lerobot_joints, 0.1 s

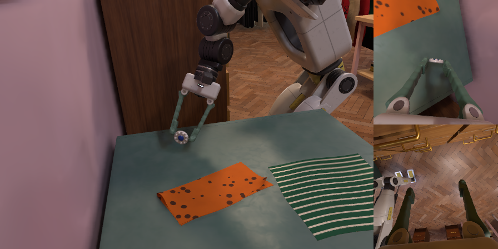R joints 21 127 -56 144 -21 -14 116, 182 -528 885, -2 0 -100, 0 -100 0, 124. L joints -22 126 21 118 -46 -32 33, 574 542 934, 48 33 -81, 85 -38 35, 40. Torso joints 429. Camera 629 1288 1337, -8 -89 -45, -99 13 -8
{"right_j1.pos": 20.8, "right_j2.pos": 126.7, "right_j3.pos": -55.9, "right_j4.pos": 144.0, "right_j5.pos": -20.7, "right_j6.pos": -14.1, "right_j7.pos": 116.1, "right_grip.pos": 100, "left_j1.pos": -21.5, "left_j2.pos": 126.2, "left_j3.pos": 20.8, "left_j4.pos": 118.1, "left_j5.pos": -46.5, "left_j6.pos": -31.7, "left_j7.pos": 33.0, "left_grip.pos": 32, "t1.pos": 429.2}

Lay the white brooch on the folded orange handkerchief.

{"right_j1.pos": 20.8, "right_j2.pos": 126.7, "right_j3.pos": -55.9, "right_j4.pos": 143.9, "right_j5.pos": -20.7, "right_j6.pos": -14.0, "right_j7.pos": 116.1, "right_grip.pos": 100, "left_j1.pos": -23.6, "left_j2.pos": 129.6, "left_j3.pos": 19.6, "left_j4.pos": 118.8, "left_j5.pos": -47.2, "left_j6.pos": -37.3, "left_j7.pos": 29.9, "left_grip.pos": 28, "t1.pos": 429.2}
